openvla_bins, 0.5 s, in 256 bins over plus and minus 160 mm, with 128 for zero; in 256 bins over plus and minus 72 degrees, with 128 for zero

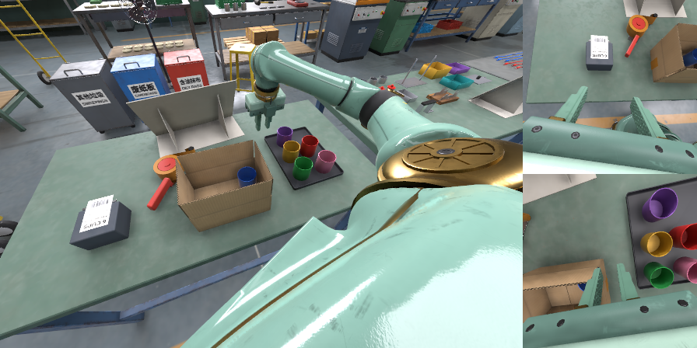R 5 -168 601, -7 49 87, 92 -31 24, 24. L -441 157 225, -7 6 100, 99 -10 8, 70. Base. Head -42 52. Camera 1359, 0 -62 -79

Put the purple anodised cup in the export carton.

186 75 179 128 125 123 56 128 128 128 128 128 128 162 128 128 128 128 128
